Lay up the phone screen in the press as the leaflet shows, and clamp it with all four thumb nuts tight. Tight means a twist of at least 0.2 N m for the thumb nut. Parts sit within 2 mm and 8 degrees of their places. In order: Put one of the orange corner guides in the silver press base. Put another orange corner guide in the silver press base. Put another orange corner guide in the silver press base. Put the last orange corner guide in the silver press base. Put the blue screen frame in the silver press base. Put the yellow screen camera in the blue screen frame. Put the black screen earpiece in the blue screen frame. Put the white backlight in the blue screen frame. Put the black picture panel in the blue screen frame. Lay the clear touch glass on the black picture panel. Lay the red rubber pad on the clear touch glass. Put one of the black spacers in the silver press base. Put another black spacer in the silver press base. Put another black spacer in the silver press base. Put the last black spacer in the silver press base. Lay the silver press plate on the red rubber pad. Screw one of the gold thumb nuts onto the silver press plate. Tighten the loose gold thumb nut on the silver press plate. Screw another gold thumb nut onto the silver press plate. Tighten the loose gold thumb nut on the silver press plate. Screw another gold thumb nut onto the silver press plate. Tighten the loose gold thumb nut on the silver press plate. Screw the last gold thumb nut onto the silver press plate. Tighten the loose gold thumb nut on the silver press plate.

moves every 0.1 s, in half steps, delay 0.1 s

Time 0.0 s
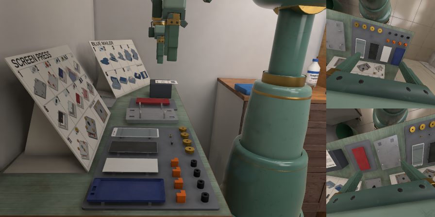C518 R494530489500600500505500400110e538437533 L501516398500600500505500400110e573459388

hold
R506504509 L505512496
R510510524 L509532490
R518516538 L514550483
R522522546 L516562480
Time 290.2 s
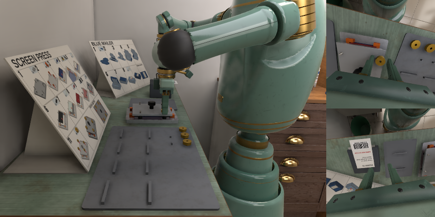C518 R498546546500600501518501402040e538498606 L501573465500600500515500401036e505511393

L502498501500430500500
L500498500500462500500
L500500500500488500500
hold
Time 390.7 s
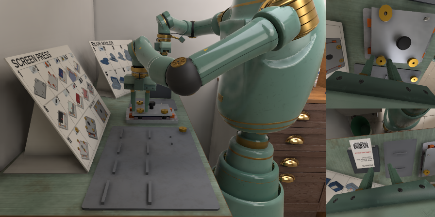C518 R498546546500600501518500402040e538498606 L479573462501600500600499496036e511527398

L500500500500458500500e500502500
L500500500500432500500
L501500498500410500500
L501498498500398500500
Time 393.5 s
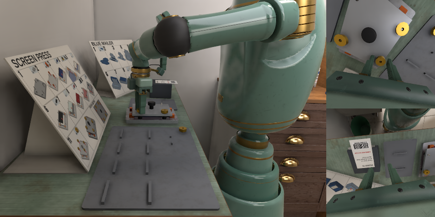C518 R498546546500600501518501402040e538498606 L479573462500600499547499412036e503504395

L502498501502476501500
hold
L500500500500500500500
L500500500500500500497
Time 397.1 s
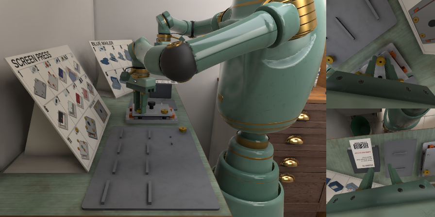C518 R498546546500600501518500402040e538498606 L479573462501600500436500577025e507518395

L501496498502602501500
L500496500502602501500
L500496500500602500500
L500496500499602502500
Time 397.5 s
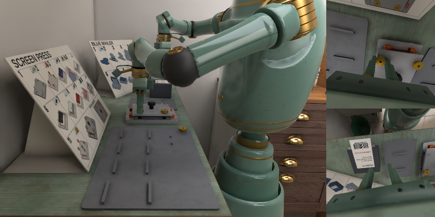C518 R498546546500600501518500402040e538498606 L479573462501600500508500600025e508521396

L500496500502600501500e508520506
L500496500500602500500
L501496498500600500500
L501496498502600501500
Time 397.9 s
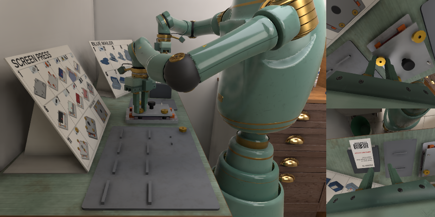C518 R498546546500600501518500402040e538498606 L479573462501600500575500566025e510525397

L501496498502598501500
L501496498500582500500
L501496498500560500500
L501496498500534500500
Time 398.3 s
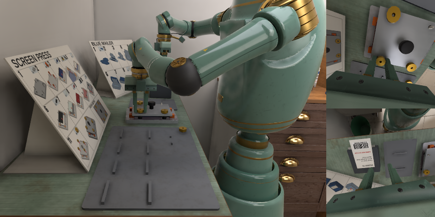C518 R498546546500600501518500402040e538498606 L479573462501600500600499506025e511527398

hold
hold
L501496498499500502511
hold
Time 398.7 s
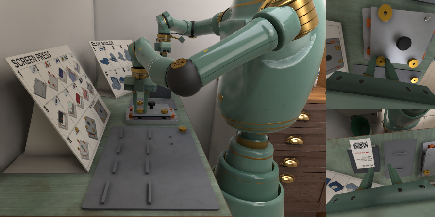C518 R498547546500600501518500402040e538498606 L479573462501600500600499496025e511528398

hold
hold
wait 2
L502502501500494500500
L502502501500472500500
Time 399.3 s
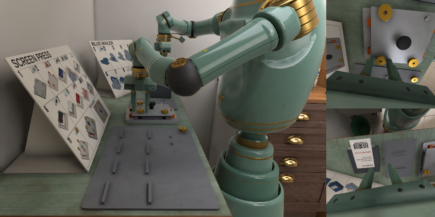C518 R498547546500600501518500402040e538498606 L479573462500600500600500496036e511527398

L500500500501446498500e498498499
L500498500500420500500e497494498
L503498499500400500500
L503498499500392500500
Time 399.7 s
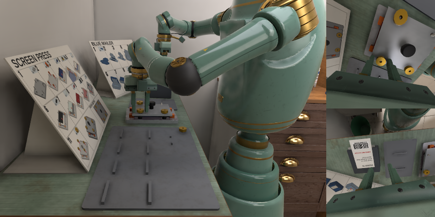C518 R498547546500600501518500402040e538498606 L479573462500600500594500534036e511527398

L501498498500392500500
L501500498500392500500
L500500500500392500500
L500498500500392500500e494488498
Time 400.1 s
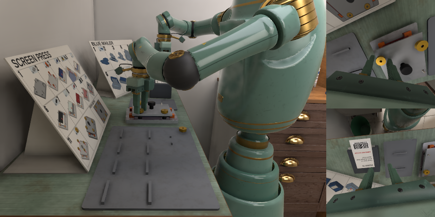C518 R498546546500600501518501402040e538498606 L479573462500600500540500592036e509523396

L500498500500392500500e496490499
L502498501500392500500
L500498500500392500500
L500498500500392500500
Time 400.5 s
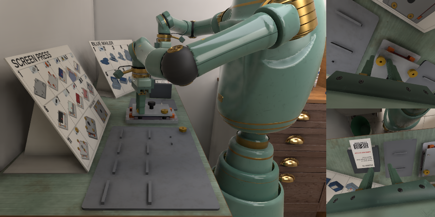C518 R498546546500600501518501402040e538498606 L479573462500600500460500592036e508520395

L501500498500392500500
L501500498500392500500
L501500498500392500500
L500500500500392500500
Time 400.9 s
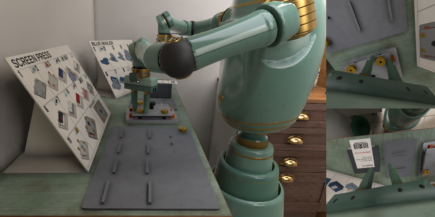C518 R498546546500600501518501402040e538498606 L479573462500600500406499533036e506515395

L500500500500392500500e494488501
L500498500501392498500e497490501
L500498500501392498500
L500498500500394500500
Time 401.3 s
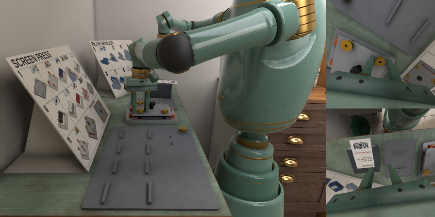C518 R498546546500600501518501402040e538498606 L479573462500600500411500454036e505512395

L502498501500394500500
L500498500500392500500
L501498498500392500500
L503498499500390500500
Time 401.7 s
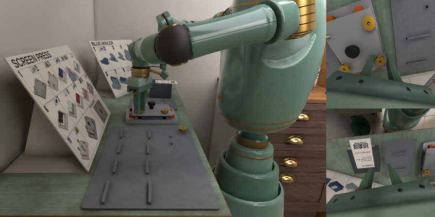C518 R498547546500600501518500402040e538498606 L479573462500600500473500404036e504508395

L503498499500394500500
L501500498500410500500
L500500500500432500500
L500498500500462500500
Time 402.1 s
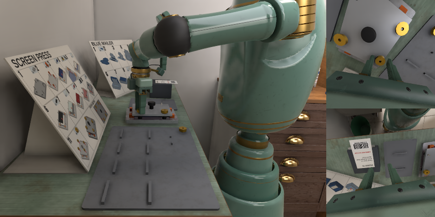C518 R498546546500600501518500402040e538498606 L479573462500600499547499412036e503504395

L503498499500488500500
hold
L500500500500500500497
hold
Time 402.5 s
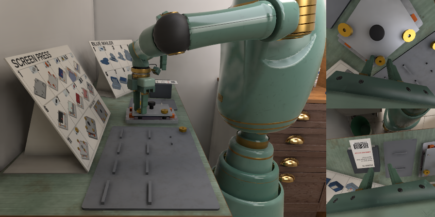C518 R498546546500600501518500402040e538498606 L479573462500600499562499421036e502503395

L500500500500502500497
hold
L502498501500500500497
hold
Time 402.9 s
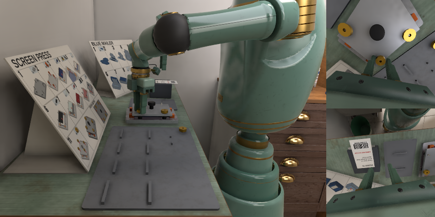C518 R498546546500600501518500402040e538498606 L479573462500600499561499421030e502503395

L501498498500500500497
L501500498e502508497
L501500498500500500497
hold
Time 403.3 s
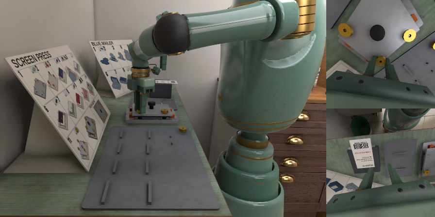C518 R498547546500600501518500402040e538498606 L479573462500600499562499421025e502503395

hold
L501500498500524500500
L500498500500550500500
L501498498500574500497
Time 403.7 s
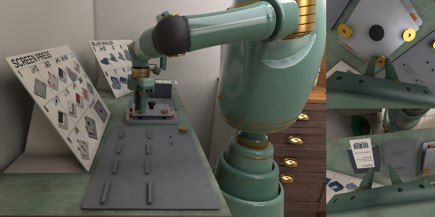C518 R498546546500600501518500402040e538498606 L479573462500600500556499417025e503504395

L501498498500592500500
L501498498500600500500
L501498498500602500500
L501498498500602500497
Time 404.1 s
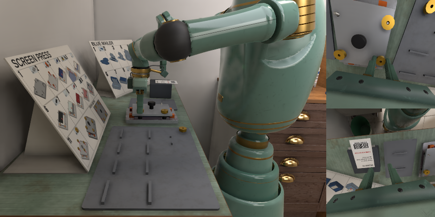C518 R498547546500600501518500402040e538498606 L479573462500600500495500400025e503507395

L503498499500602500500
L501498498500600500500
L501498498500600500500
L501498498500602500500e507522500
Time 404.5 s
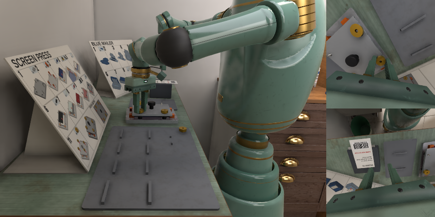C518 R498546546500600501518500402040e538498606 L479573462500600500427500432025e504510395

L501498498500602500500e507524500
L501498498500600500500
L502498497500602500500
L499498497500602500500
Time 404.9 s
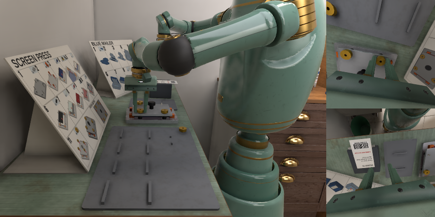C518 R498547546500600501518500402040e538498606 L479573462500600500400500502025e506515395

L499498497500600500500
L499498497500600500500
L499498497499600502500
L499498497499602502500
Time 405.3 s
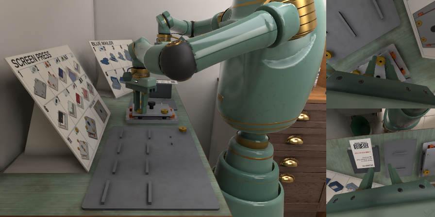C518 R498546546500600501518500402040e538498606 L479573462501600500429500571025e507518395

L499498497500602500500
L498498499500600500500e509520504
L498498499500602500500
L498498499502600501500
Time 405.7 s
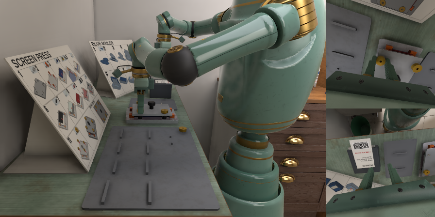C518 R498546546500600501518500402040e538498606 L479573462501600500498500600025e508521396

L498498499502600501500
L498498499500602500500
L500498500500602500500
L500496500502600501500
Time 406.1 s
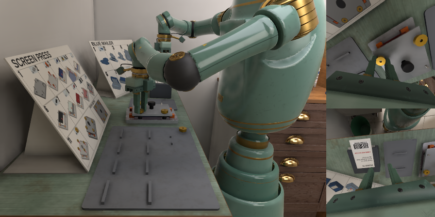C518 R498546546500600501518500402040e538498606 L479573462501600500568499573025e510524397

L500496500502598501500e508520506
L500496500500582500500
L500496500500560500500
L500496500502534501500
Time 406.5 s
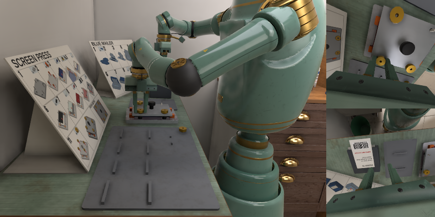C518 R498547546500600501518500402040e538498606 L479573462501600500599499511025e511528398

hold
hold
hold
L500496500500500500511
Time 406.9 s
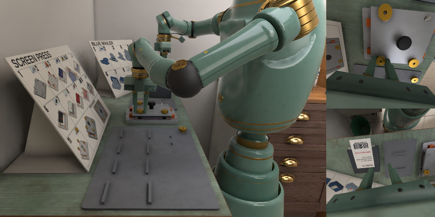C518 R498546546500600501518501402040e538498606 L479573462500600500600500496025e511528398

hold
hold
hold
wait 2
L502502501500484500500
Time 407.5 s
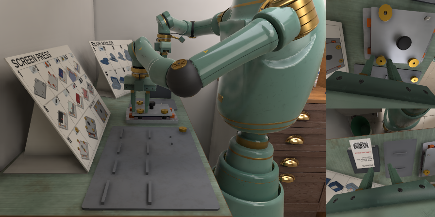C518 R498546546500600501518500402040e538498606 L479573462500600500600500496036e511528398

L502502501500460500500
L501500498500434500500
L501498498500412500500
L501498498500400500500
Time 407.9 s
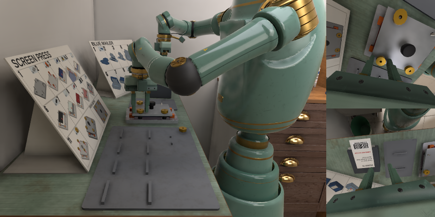C518 R498546546500600501518500402040e538498606 L479573462500600500595499533036e511527397

L500498500500396500500e495488497
L501498498500394500500e495490497
L503498499500394500500
L500498500500396500500
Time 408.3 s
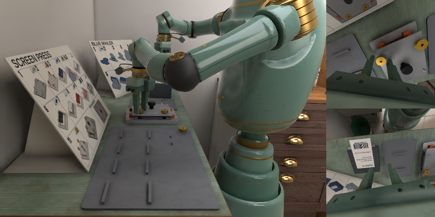C518 R498547546500600501518500402040e538498606 L479573462500600500543499590036e509524396

L499500502500396500500
L500500500498396499500
L501498498500396500500
L501498498500396500500
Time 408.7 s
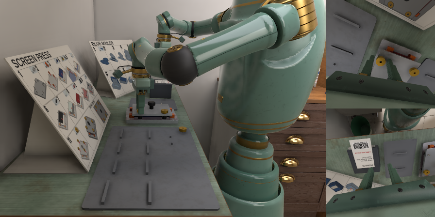C518 R498546546500600501518501402040e538498606 L479573462500600500466500594036e508520396

L502500501500394500500e496490499
L500498500500396500500e497490501
L500498500500396500500
L500498500500396500500
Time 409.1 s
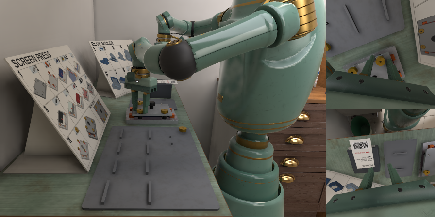C518 R498546546500600501518500402040e538498606 L479573462500600500409500542036e507517395

L502500501500396500500
L503500499500396500500
L501500498500396500500
L500500500501396498500
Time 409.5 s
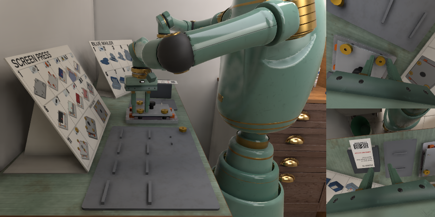C518 R498547546500600501518500402040e538498606 L479573462499600500406499465036e505513395

L500498500500396500500
L502498501500396500500e496488499
L502498501502396501500e497490498
L503498499500394500500e497486498
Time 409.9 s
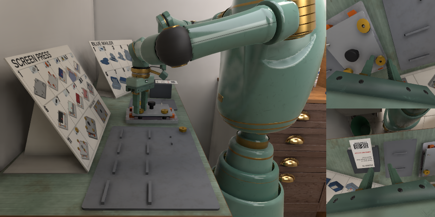C518 R498547546500600501518500402040e538498606 L479573462500600500459500409036e504509395

L503498499500396500500
L503498499500406500500
L500498500500422500500
L500498500500448500500
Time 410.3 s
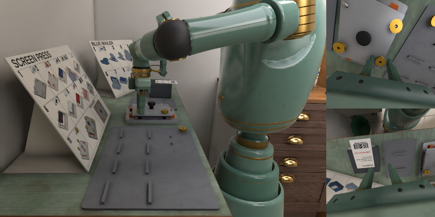C518 R498546546500600501518501402040e538498606 L479573462500600499531499405036e503506395

L500500500500476500500
hold
hold
L503498499500502500464
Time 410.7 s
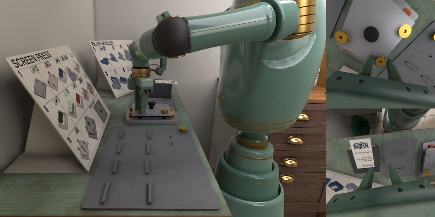C518 R498546546500600501518501402040e538498606 L479573462500600499547499412036e503504395

hold
hold
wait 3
L500498500500524500500
L500498500500550500500
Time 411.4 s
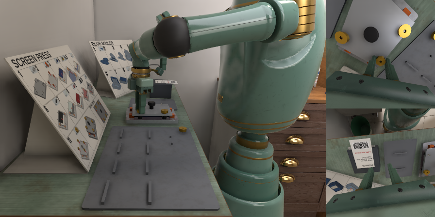C518 R498546546500600501518500402040e538498606 L479573462500600499547499412026e503504395

L498498499500576500500
L498500499500594500500
L498500499500600500500
L498498499501602498500
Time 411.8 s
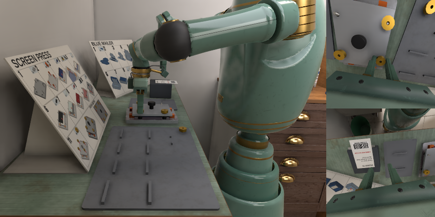C518 R498546546500600501518500402040e538498606 L479573462500600499495499400026e503507395

L498498499501602498500
L498500499500602500500
L500500500502602501500
L500500500502602501500e508524498
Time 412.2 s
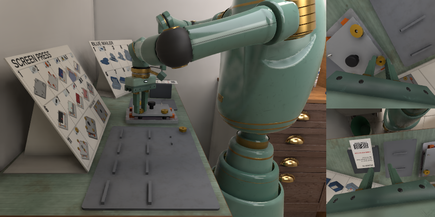C518 R498546546500600501518500402040e538498606 L479573462500600499427500432026e504510395

L500498500500602500500e507524500
L500498500500604500500
L500498500500604500500
L500498500500602500500
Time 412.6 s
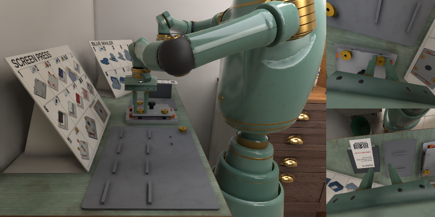C518 R498547546500600501518500402040e538498606 L479573462500600500400500503026e506515395

L500498500500602500500
L500498500500602500500
L500498500500602500500
L500498500500602500500
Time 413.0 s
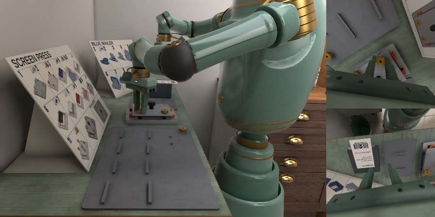C518 R498546546500600501518500402040e538498606 L479573462500600500431500572026e507518395

L500498500500602500500
L500498500500600500500e508520506
L500498500500584500500
L500498500500564500500
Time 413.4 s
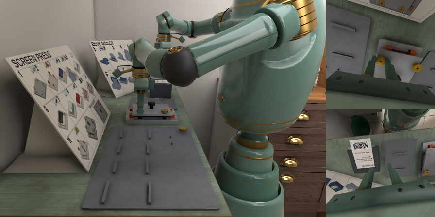C518 R498546546500600501518500402040e538498606 L479573462500600500499500600026e508521396

L501498498500538500500
hold
hold
L501498498500510500500
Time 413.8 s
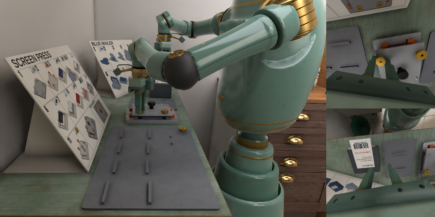C518 R498547546500600501518500402040e538498606 L479573462500600500529500596026e509523396

L501498498500520500500
L501500498500522500500
L501500498500522500500
L501500498500518500500
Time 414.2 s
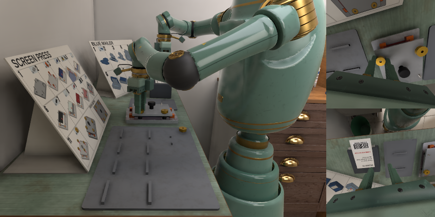C518 R498546546500600501518500402040e538498606 L479573462500600500540500592026e509523396

L501498498500512500500
hold
hold
L499498497500508500500
